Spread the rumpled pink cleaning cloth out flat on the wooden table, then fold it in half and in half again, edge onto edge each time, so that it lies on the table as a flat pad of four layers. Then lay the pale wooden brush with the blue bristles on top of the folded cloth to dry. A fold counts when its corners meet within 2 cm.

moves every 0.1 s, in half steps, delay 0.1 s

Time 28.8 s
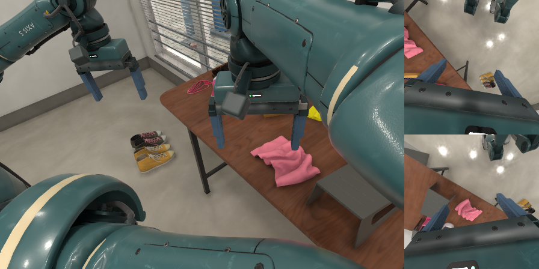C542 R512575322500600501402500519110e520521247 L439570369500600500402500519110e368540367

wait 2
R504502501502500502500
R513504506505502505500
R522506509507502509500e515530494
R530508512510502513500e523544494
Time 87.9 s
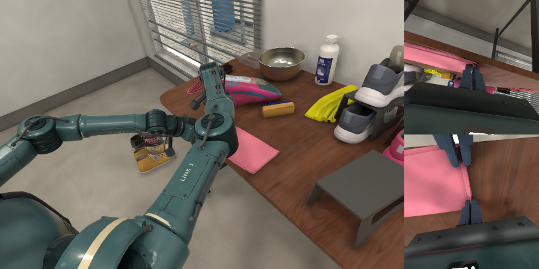C542 R498644422511599506431503572002e494587344 L482641407560569540439507579006e378588367

hold
L501514496498500502500
hold
hold
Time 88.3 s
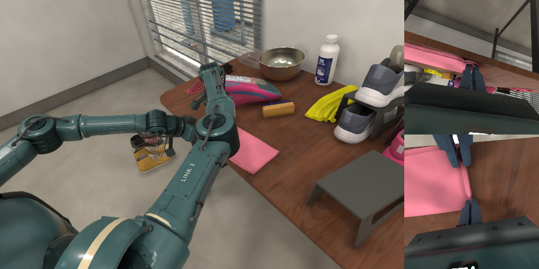C542 R498644422511599506431503572002e494587344 L482641407560569541439507579006e378588367

R504508497 L501510496496500503500
R504504497498502500500 L499508494
R502502498 L499504494
R502498500 L499500496498500502500
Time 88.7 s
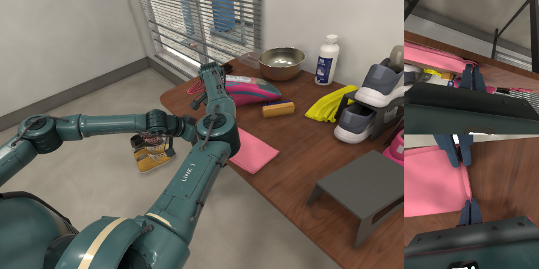C542 R498644422511599506431503573002e494587343 L482641407560569541438507579006e378588367

R502488502502500500500 L500490500
R501474504502500502500 L500474502498500502495
R501460506505500503500 L499458506
R499454508505500503500 L499452508
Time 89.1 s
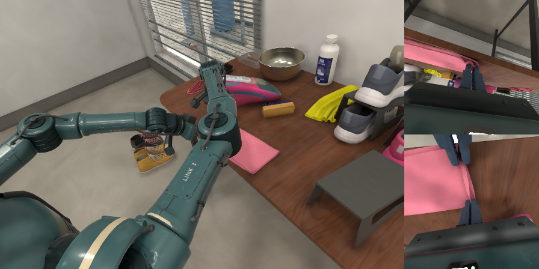C542 R498642422510599506432502573002e495586343 L482639407559570540438507578005e378586367

R501460506505500503500 L499460506
R499470504 L501470504
R500484502 L500484502
hold
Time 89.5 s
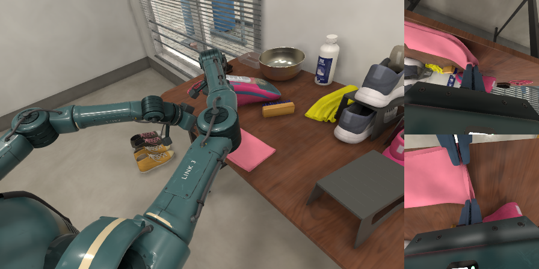C542 R498633423508599509432499573002e495582343 L482630408559571540438507578003e377582367

hold
hold
hold
R500482502505500503500 L500484502502500500500
R503462504509500509500 L501464506
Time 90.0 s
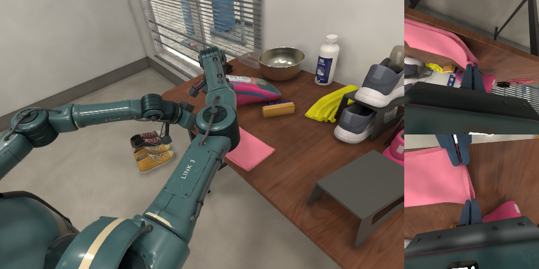C542 R498632423508599509431499573002e495582343 L482629408559571540438507578003e377582367

R503438504514500514500 L501440508504500499500
R503428506517498518500 L501430508506500499500
R503420508517498520500e523468480 L501424508506500499500
R503422506517498518500 L502424510506500497500
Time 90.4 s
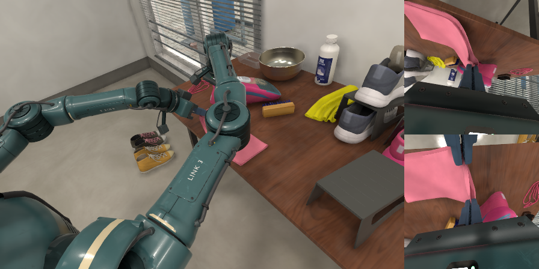C542 R498619424497598520432483571002e500578340 L482616409559569542439505579003e377576366

R503438506514498514500 L501440508506500497500
R501456504510500511500 L501458506
R500478502505500505500 L501478504502500500500
hold
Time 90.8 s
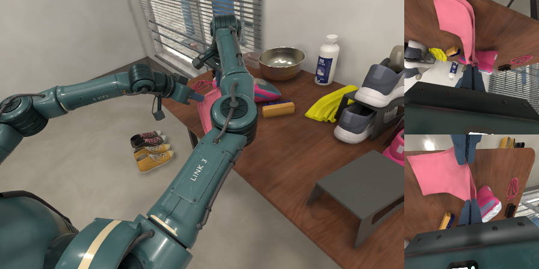C542 R499607425488595529434471569002e503573337 L483605411560567544439503579003e377571365

hold
hold
hold
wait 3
R503516495498504502500 L501516496500502500500
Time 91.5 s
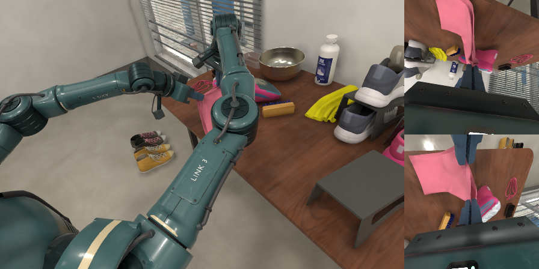C542 R499606425488595529434471569002e503572337 L483604411560566544439503579003e377570365

R507534491496506503500 L505536493502504500500
R514550484495508505500 L508552489502504500500
R517556477493510505500 L510556484502504500500
R523554466493510505500 L516554473502506500500
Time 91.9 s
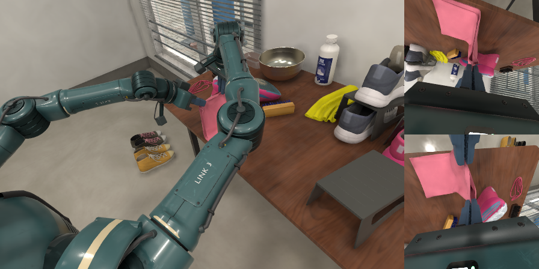C542 R500613423487595527437471572002e506576335 L484611410561566544440502580003e377573366

R526546460494508503500 L523548466502506500500
R529540453496506503500e548514458 L528540457502506500500
R531538451496506503500 L528538455502504500500
R529536453494508503500 L526536458502504500500
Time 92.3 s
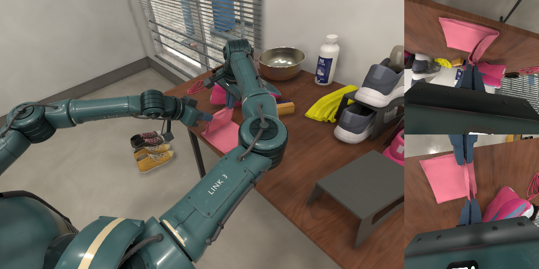C542 R506623415486596524442473577002e516581328 L488621403563565542444501583003e380577365

R528536457494506503500 L526536460502504500500
R523534466 L521532468502504500500
R518530473 L518528473
R513528478500502500500 L513526480
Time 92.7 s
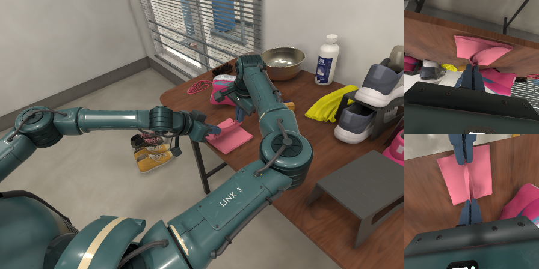C542 R511631406486597522445474580002e523584319 L493629394564564541446500584003e384580364

R513528480 L513528480
R513530480 L511528480
R513530480 L511528482
R511528482 L511526482
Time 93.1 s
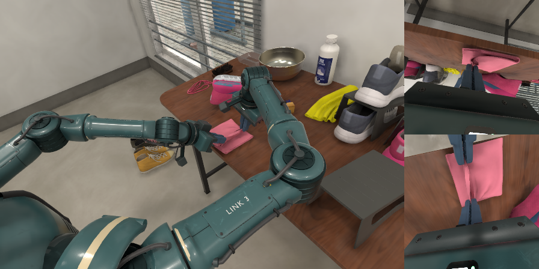C542 R514637401486597522446474580002e526587314 L496635390565564541446500584003e387583362

R510524486 L510522486
R507514491 L505514491
hold
hold
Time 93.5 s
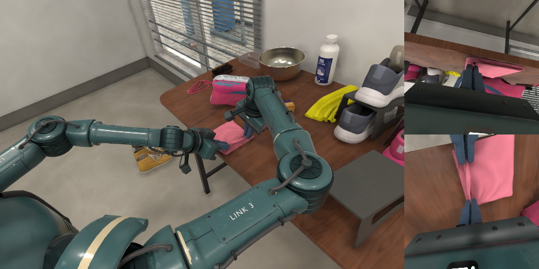C542 R516642398486596522446474580002e528589311 L498639387565564541446500584003e389586361

hold
R500500500500500500514 L502500498500500500515
R500496500500500500522 L503498495
R500492500 L503496495
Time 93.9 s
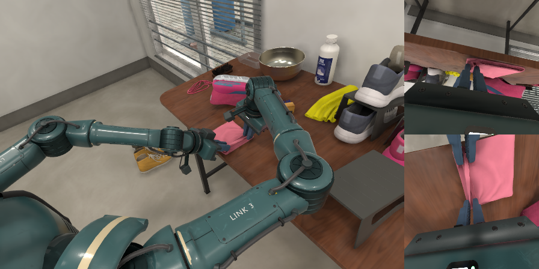C542 R516642398486597522446474580013e528589311 L498639387565564541446500584013e389586361

R502488498500500500505 L503494495
R507494491 L506498489502500498500
R511504482500500500496 L509502480503500495500
R515510477 L509506476503500495500
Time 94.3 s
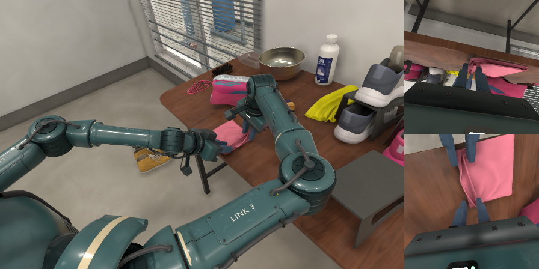C542 R517640397486597522446474580018e528589310 L499639385565563542446500584018e390586360

R515508479 L507504479503500495500
R514490486501504496500 L502492484
R512470496503510491508 L494478489500500498505
R515448508506516487500 L484460490
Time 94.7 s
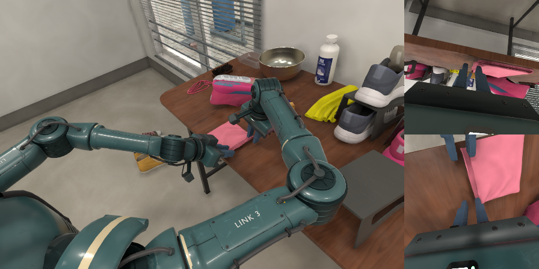C542 R520640393488597523447474581018e531589306 L500638381567560543446500584018e390586360

R521442517509520482518e498470500 L476454488498500502500
R525452533511524480500 L468456489497500507500
R526470549511526478513 L463464494494498511500
R528484561511526478500 L459470498492498511500
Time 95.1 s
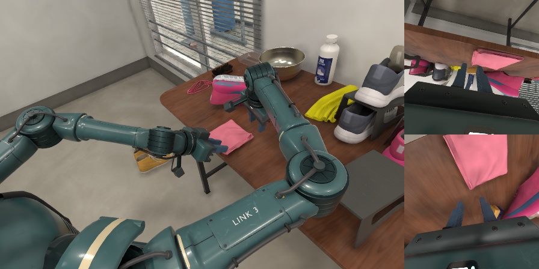C542 R525629398505595530457475587042e530584306 L494629378565563542446500584023e386579363

R530488566513526478512 L455472499492498511504
R530488566513526478500 L453472499490498514500
R531488568512526476513 L455472499490500514503
R530490566512526476500 L455472499492500513500
